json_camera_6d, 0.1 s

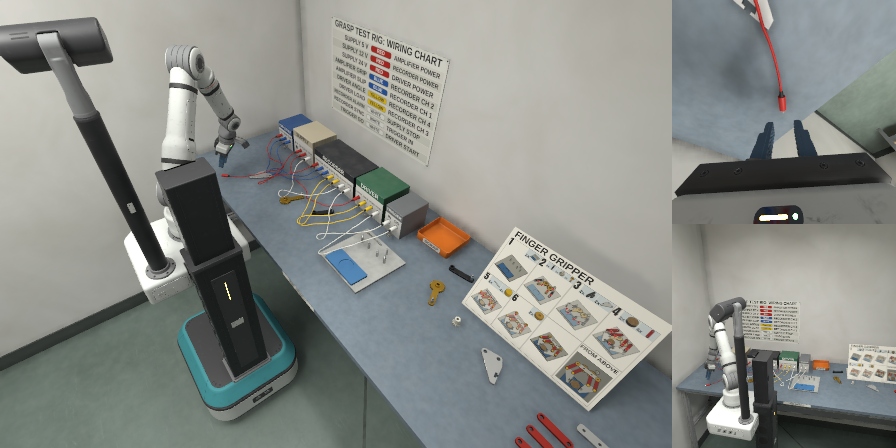R -512 -278 1667, -33 66 68, -14 67 -73, 28. Base. Camera 1015, 1 -73 -68
{"arm": {"position": [-0.512, -0.278, 1.667], "rotation": [0.933, 0.337, 0.129, -0.143, 0.673, -0.726], "gripper": 0.028}, "base": [0.000, 0.000, 0.000]}

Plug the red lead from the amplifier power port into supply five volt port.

{"arm": {"position": [-0.512, -0.268, 1.676], "rotation": [0.933, 0.336, 0.131, -0.141, 0.673, -0.726], "gripper": 0.028}, "base": [0.000, 0.000, 0.000]}
